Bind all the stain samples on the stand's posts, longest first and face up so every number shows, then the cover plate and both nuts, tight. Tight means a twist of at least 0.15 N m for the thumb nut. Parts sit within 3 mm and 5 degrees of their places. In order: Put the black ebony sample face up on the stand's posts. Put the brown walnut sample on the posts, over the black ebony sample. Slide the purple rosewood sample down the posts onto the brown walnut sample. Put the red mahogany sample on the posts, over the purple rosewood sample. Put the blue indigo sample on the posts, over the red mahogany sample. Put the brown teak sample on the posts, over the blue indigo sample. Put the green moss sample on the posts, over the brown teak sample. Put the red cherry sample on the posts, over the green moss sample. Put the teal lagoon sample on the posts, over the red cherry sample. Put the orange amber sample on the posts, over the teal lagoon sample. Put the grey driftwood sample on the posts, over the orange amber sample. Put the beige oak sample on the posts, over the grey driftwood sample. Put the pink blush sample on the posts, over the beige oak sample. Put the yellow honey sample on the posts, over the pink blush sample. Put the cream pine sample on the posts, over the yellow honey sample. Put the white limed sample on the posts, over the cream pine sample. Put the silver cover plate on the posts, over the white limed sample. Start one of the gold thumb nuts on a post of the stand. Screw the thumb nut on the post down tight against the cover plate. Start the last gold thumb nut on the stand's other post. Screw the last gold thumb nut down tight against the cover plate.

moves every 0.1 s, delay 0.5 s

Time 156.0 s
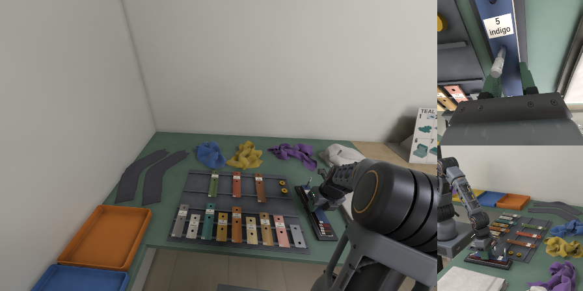C536 R599649347500599513600500498035e563549283

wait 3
R500494499
R500488498
R497481498
R491478499
R478482500
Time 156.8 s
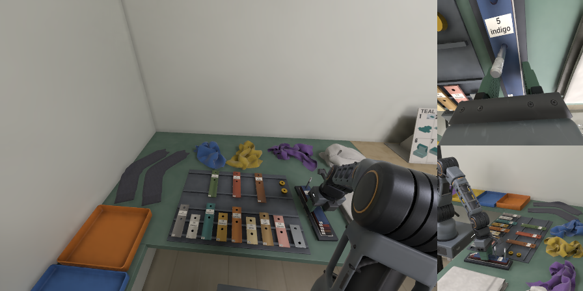C536 R599649347500599513600500498044e563549283

R465490501500501500500
R456496508
R453500516500502500500
R455504523
R458506528500502501500
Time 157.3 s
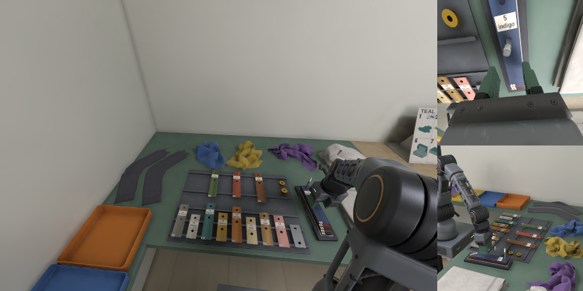C536 R596641347500599513600500498044e560547279

R460508529500502501500
R461508529500502500500
R462506526500502500500
R465506523
R472510519500501501500
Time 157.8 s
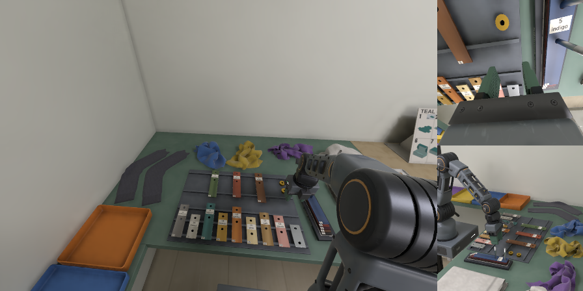C536 R573640354501599513600500495044e553545278

R479514515
R488515509
R495513504
R499508501
hold
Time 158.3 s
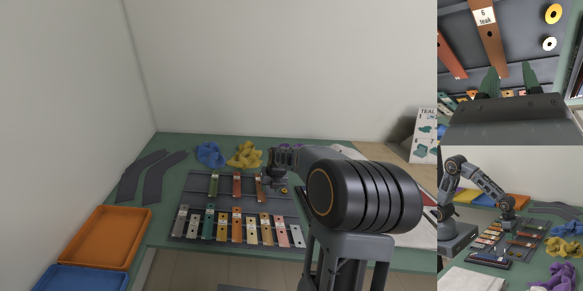C536 R554644368501599512600500492044e548549289

R500500500
hold
hold
R500502500
R499505501
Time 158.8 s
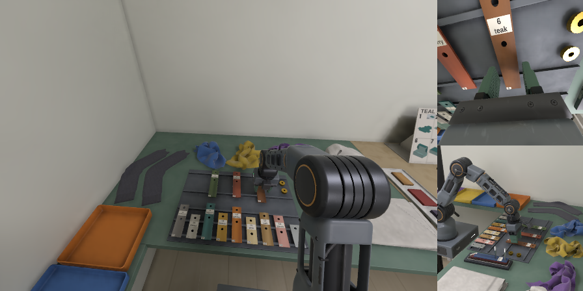C536 R549650371501599512600500492044e547552295

R499507501
R499508501
R499508500
R499506500
R500503500
R500502500
hold
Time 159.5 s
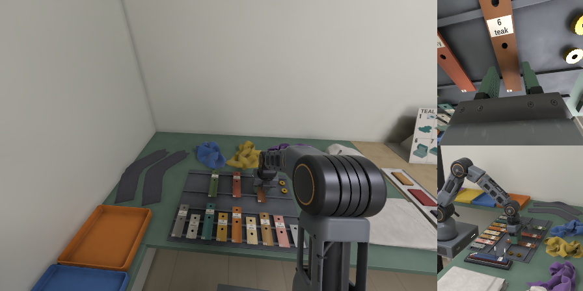C536 R549652371501599512600500492044e547553296

hold
R500500500501500500494
hold
hold
hold
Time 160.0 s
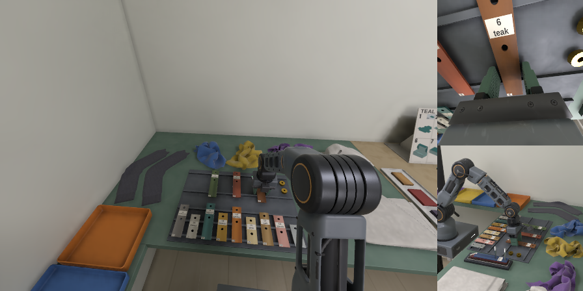C536 R549654371501599512600500492044e547554297

R500500500500500500494
hold
R500500500500500500494
hold
R500500500499500500494
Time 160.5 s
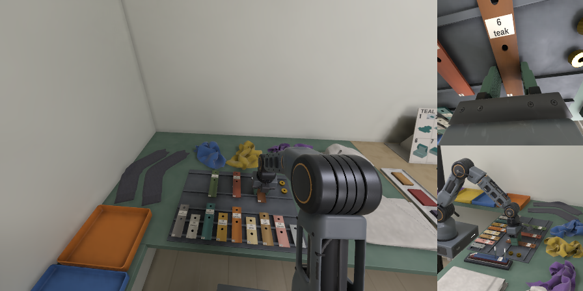C536 R549654371501599513600500492038e547554297

hold
hold
R500495500
R501488500
R502481500
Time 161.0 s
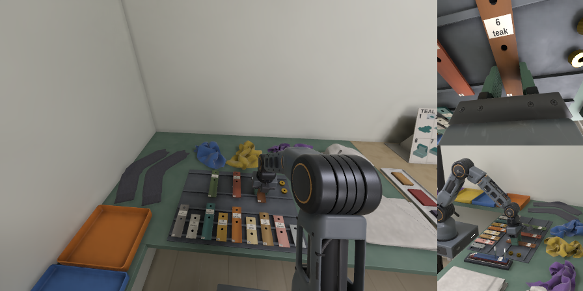C536 R549654371501599513600500492035e546554297

R504477499
R509473497
R516471493
R525474488500499500500
R532478483500498500500
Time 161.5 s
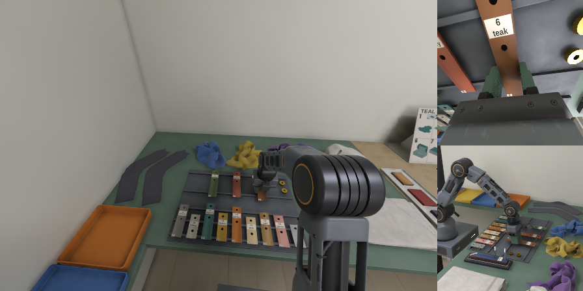C536 R549651371501599512600500492035e547553296

R537483481500498500500
R539485481500498499500
R541487482
R542487482500499500500
R542489482500498500500
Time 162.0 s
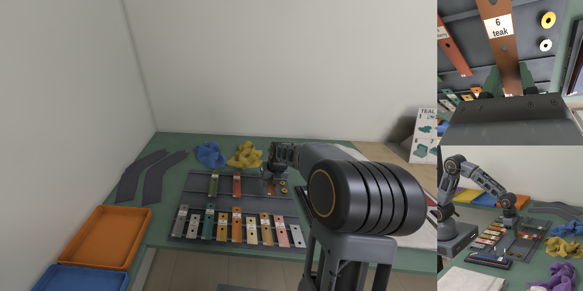C536 R557637367500599513600500493035e548549288

R541492481
R538496482500499499500
R535499483500499500500
R529501486
R523503490
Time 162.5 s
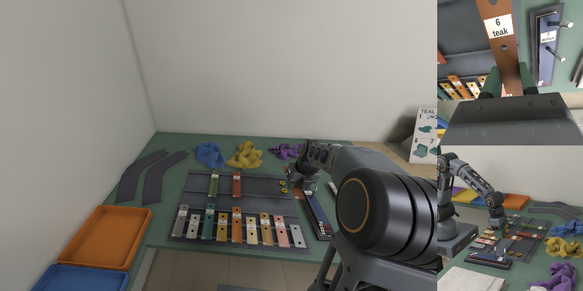C536 R579630357500599513600501496035e553546278

R514505494
R507506497
R501505500
R499504501
R499503501
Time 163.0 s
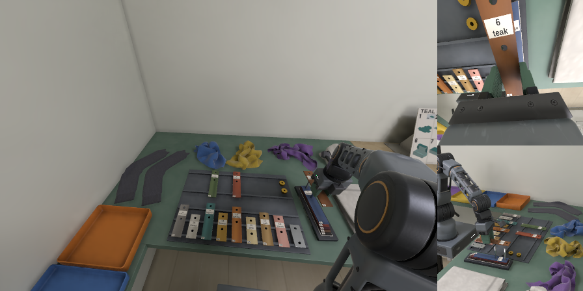C536 R597628349499599513600501498035e557545275

R500501500
hold
hold
R500502500
R500503499
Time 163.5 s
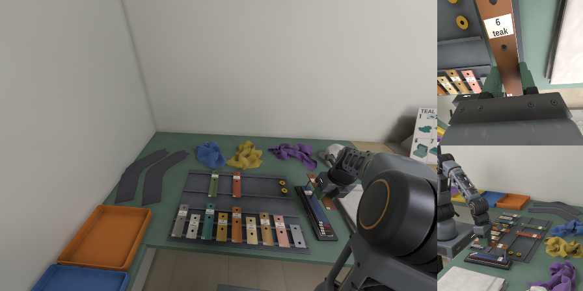C536 R599631348500599513600500498035e558546276

R499504499
R499504500
R499505500
R498505500
R499506500
R500507501
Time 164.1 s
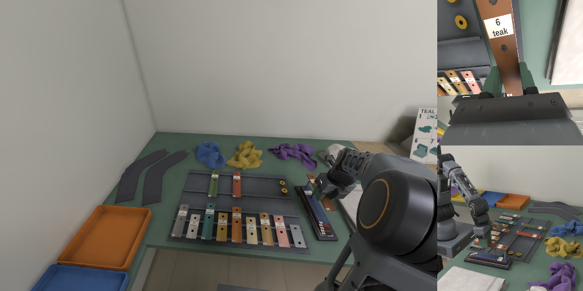C536 R599632347500599513600500498035e559546276

R501507500
R501506500
R500504500
R500503500
hold
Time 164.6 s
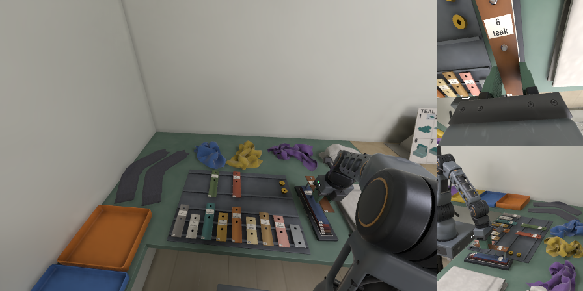C536 R599635348500599513600500498035e559546277

hold
hold
R500501500
R500502500
hold
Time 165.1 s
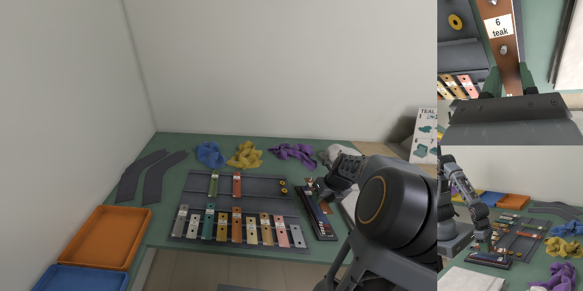C536 R599637348500599513600500498035e560547278

R500501501
R500501500
hold
R500501499
hold
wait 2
